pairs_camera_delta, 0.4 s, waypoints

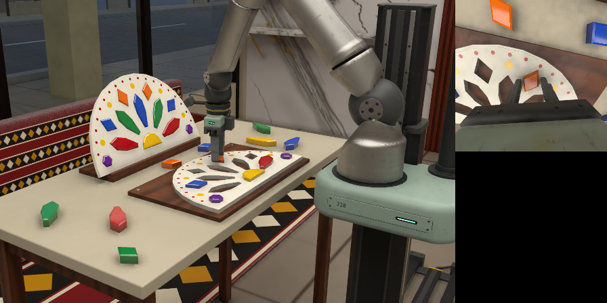R -28 7 1492, -1 95 32, 28 -31 91, 41. Base. Camera 527, 1 -95 -32

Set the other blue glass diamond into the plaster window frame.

position x=-11 y=-36 z=+35 rotation rx=+0.1 ry=-2.2 rz=-0.7 grip=+8 | base forward=+0 left=+0 turn_left=+0.0
